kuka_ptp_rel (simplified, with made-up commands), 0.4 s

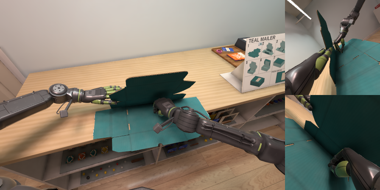R joints 59 32 -84 111 15 -51 60, 485 22 865, 28 20 -94, 76 55 34, 0, tips 14 49 121, 22 52 126, 4 50 123, -12 51 122, -28 53 109. L joints 38 73 -56 100 143 -40 -83, 448 243 901, 21 -45 -87, -37 79 -50, 30, tips 56 -104 75, 27 -143 97, 5 -153 102, -18 -145 98, -40 -123 85. Torso joints 409. Base. Head 12 46. Camera 100 18 1379, 68 14 -72, 20 -98 0

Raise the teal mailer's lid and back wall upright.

L: PTP_REL {A1 -1.80, A2 1.43, A3 -0.20, A4 3.19, A5 -0.22, A6 2.39, A7 -0.21}
L: GRIP(27.3)
L: SET_index({index_x -0.6, index_y 1.6, index_z 2.1})
